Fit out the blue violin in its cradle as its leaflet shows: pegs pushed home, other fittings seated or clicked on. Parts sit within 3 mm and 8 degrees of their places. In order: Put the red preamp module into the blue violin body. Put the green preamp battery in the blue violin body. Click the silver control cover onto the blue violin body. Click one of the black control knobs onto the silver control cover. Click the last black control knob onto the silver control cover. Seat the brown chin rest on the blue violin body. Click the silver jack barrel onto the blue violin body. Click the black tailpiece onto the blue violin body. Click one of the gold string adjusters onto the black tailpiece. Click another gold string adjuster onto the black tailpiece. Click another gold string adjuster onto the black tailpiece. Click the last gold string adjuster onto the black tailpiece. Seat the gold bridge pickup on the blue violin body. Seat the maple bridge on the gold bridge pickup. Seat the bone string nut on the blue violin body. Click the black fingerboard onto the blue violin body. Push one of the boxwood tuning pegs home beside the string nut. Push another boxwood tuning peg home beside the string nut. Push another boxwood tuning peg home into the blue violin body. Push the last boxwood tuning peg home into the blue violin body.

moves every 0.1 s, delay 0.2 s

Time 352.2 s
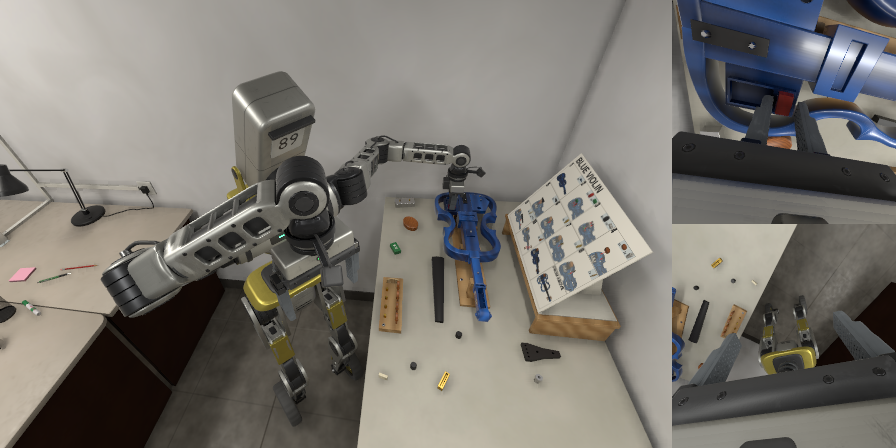C541 R485612334500600500417500444110e421590329 L594708503499600500482500402027e523650516

L472499487510515504500e489493505
L462506482513521506515e488494505
L456509479515524508500
L454510478515524510500
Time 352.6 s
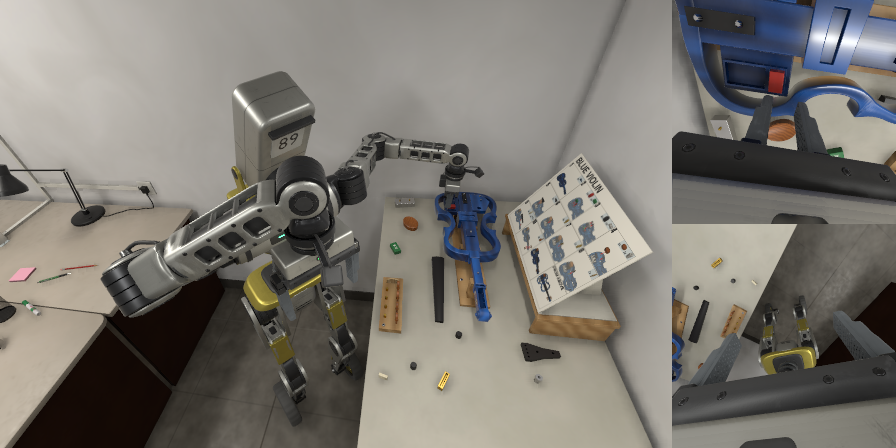C541 R485612334500600500417500444110e421590329 L587704499497600509469508405027e520647517

L453510478515524512500
L453510477515524514500e524479493
L453510476515523516500
L453509477514522518500e545485478
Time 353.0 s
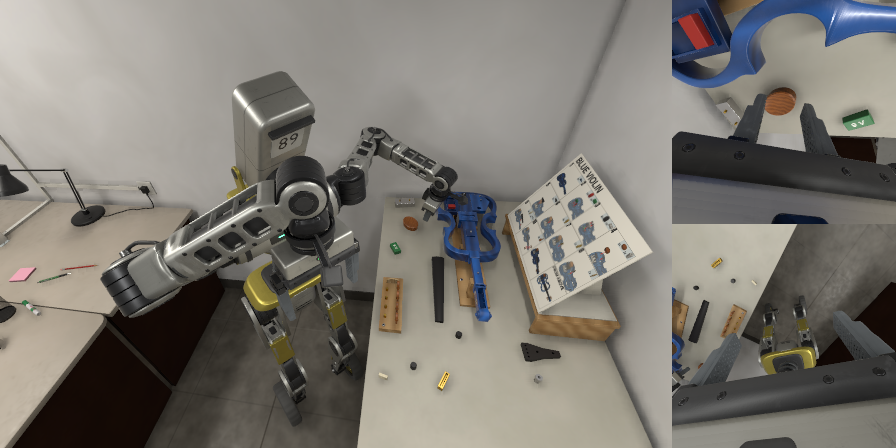C541 R485612334500600500417500444110e421590329 L564709488490592538431521431042e523638517

L455508478513520518500e550492471
L458508480512518518500
L467510484509514515500
L477512489507509511500
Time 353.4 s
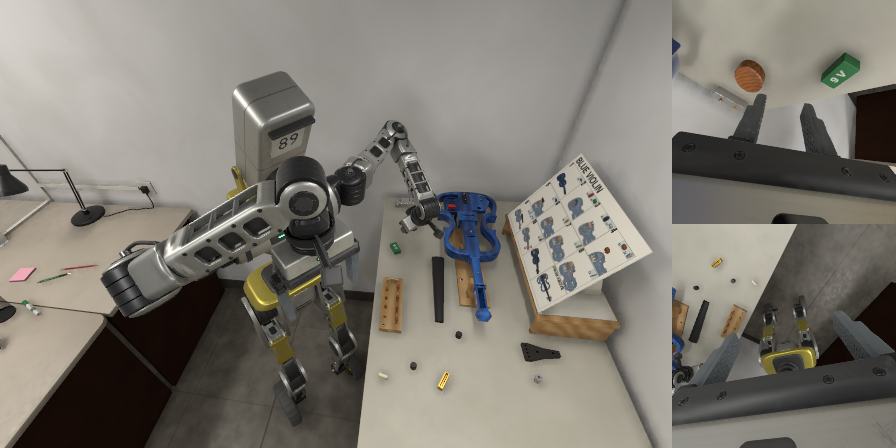C541 R485613334500600500417500444110e421591329 L544713478484578560409511461042e545635505

L488513493503504506500
L496512497501501502500
L499508500500500501500
hold
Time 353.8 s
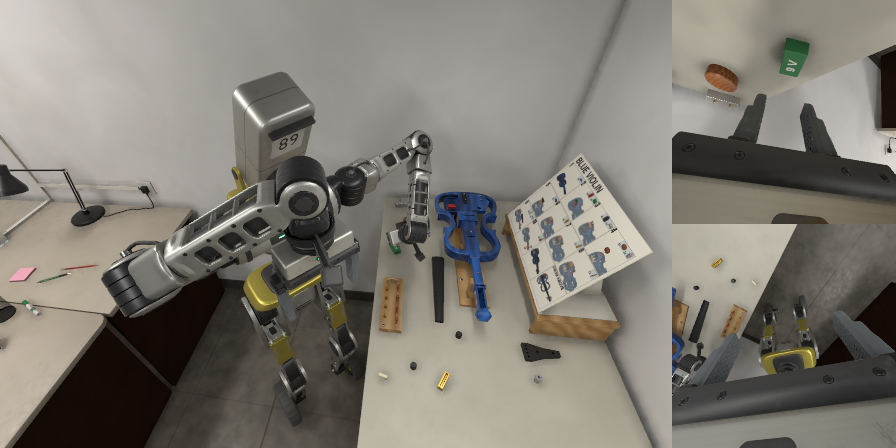C541 R485613333500600500417500444110e421591329 L536718473482571568404501473042e555638494

hold
hold
L501506500499498500500
L502513500499497500500
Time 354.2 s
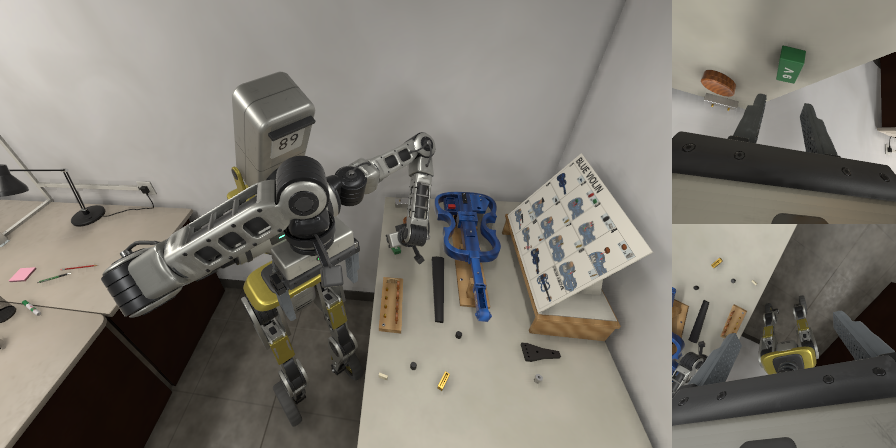C541 R485613334500600500417500444110e421591329 L536719473481571568404500473042e555638494

L502516501
L501517500
L500514500
L500511500
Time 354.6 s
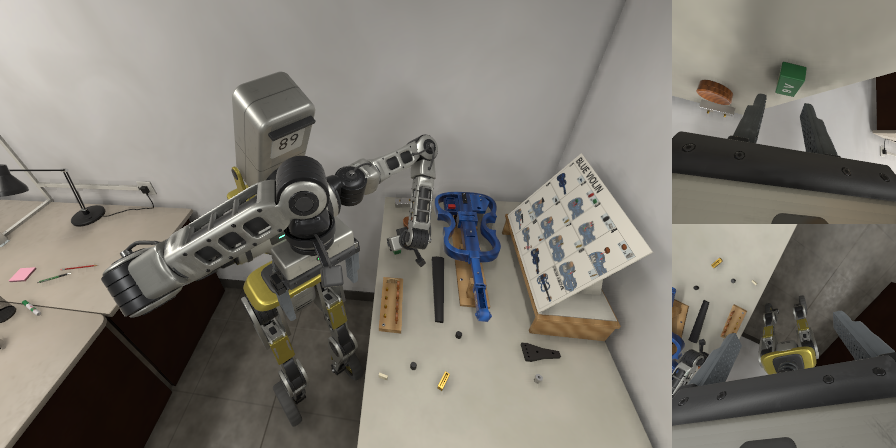C541 R485613334500600500417500444110e421591329 L536725474479571567404500471042e557639492

L500506500
L500502500500500500460
L500501500500500500460
L500501500500500500464
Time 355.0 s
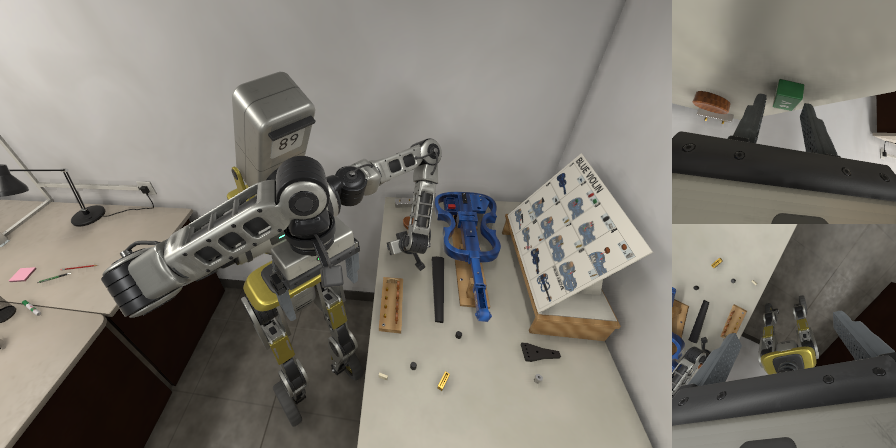C541 R485613334500600500417500444110e421591329 L536729474479571567404500471036e560641488

hold
L500498500
L500489500
L501479501
L509473507500502500500
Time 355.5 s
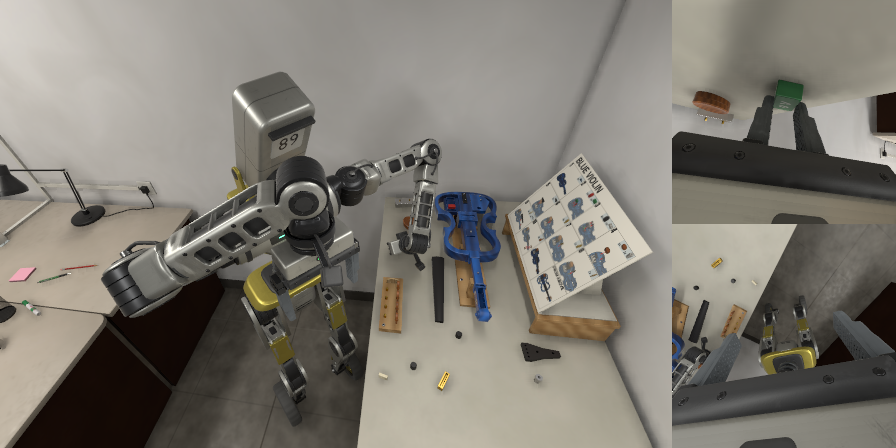C541 R485613334500600500417500444110e421591329 L536728474479571567404500471025e559640490

L521472513500505500500e478485526
L533475521499507500500e474484527
L543479528499509500500
L547480530500511499500
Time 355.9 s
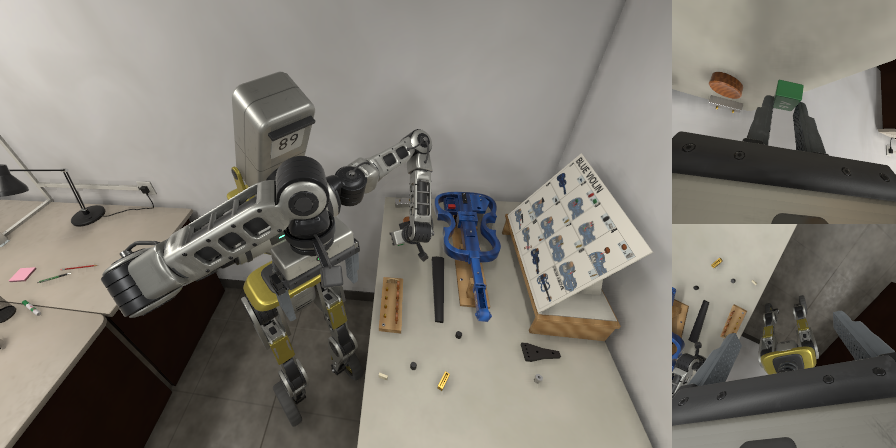C541 R485612334500600500417500444110e421590329 L543716478483572567403499475025e549634501

L548480531501511499500
L548479531500511499500
L548479531500511500500e482491511
L548479531501512500500e487494507
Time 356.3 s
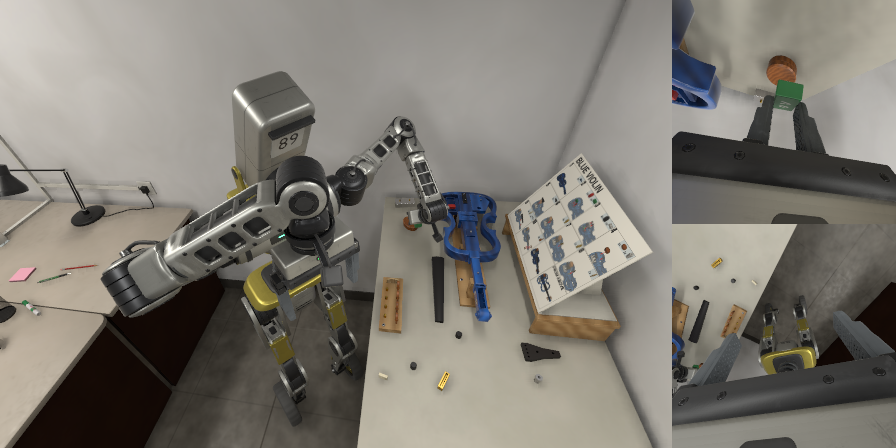C541 R485613334500600500417500444110e421590329 L563707491493573568400500490025e538627508

L548480530501512499500e490494505
L547482529501511499500e495495502
L544487528502510499500e501499499
L533504521502508499500
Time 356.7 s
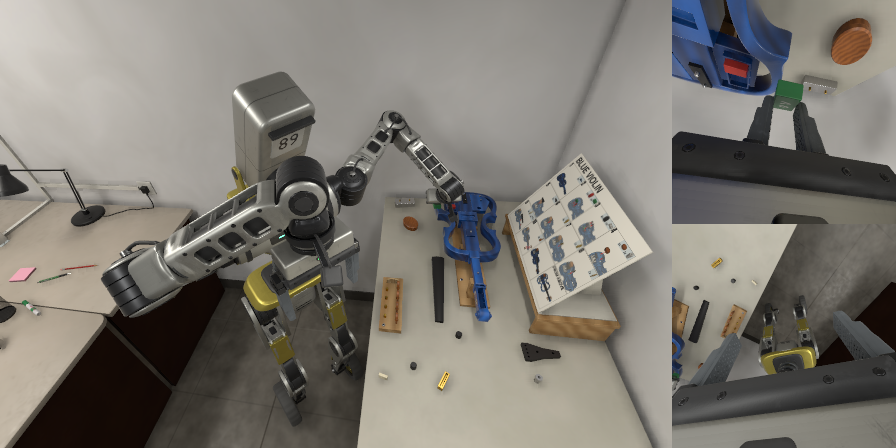C541 R485613334500600500417500444110e421591329 L581699504503572569400499505025e534625511

L522521512501505499500
L511523505
L503518500500501500500
L500510499
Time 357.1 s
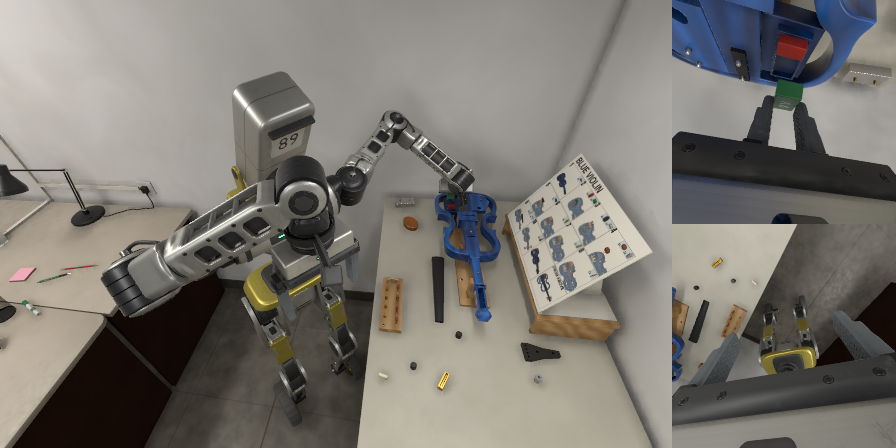C541 R485612334500600500417500444110e421591329 L595700514511571570401499516025e536626509

hold
hold
L500500499499500501500
L500500498498500504500
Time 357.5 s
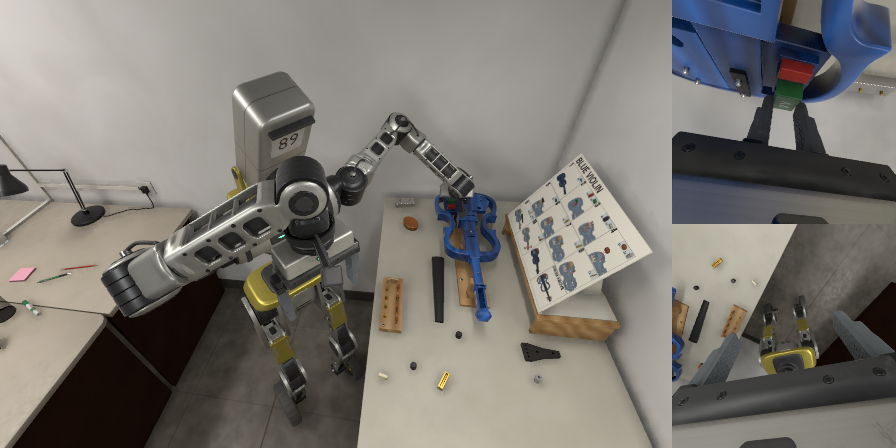C541 R485613334500600500417500444110e421591329 L596705514512571570401499517025e539627508

L500501498497500508500
L500503499
L500504500
hold
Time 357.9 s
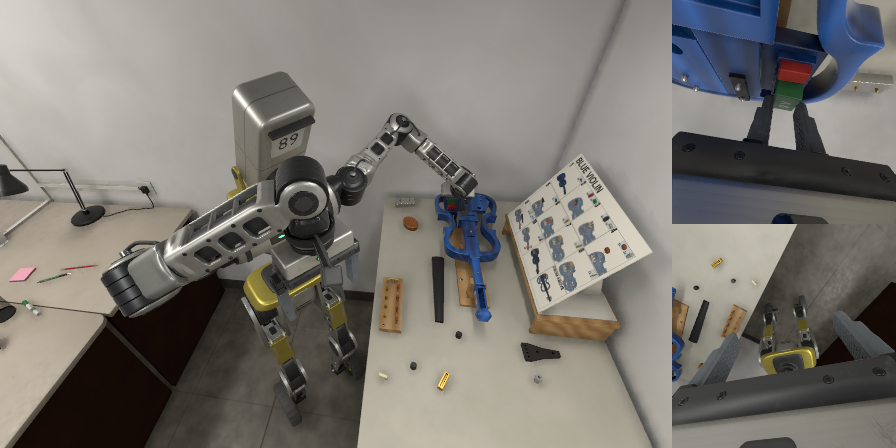C541 R485613334500600500417500444110e421591329 L596706513506574567402492517025e540627507

L501501501
L502501501
L502501501500500499500
L501502501501501495500
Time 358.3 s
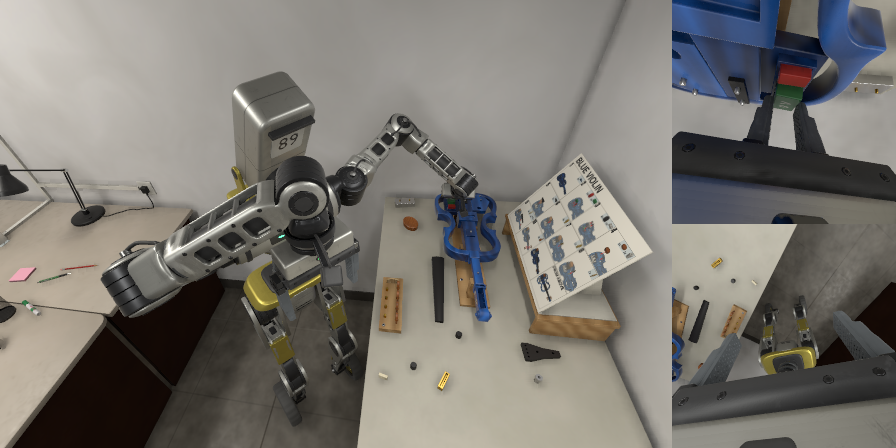C541 R485613334500600500417500444110e421591329 L596706514506574568402492517025e540627507

L500502500502500492500
L499503500
L499504500501500498500
L499503500
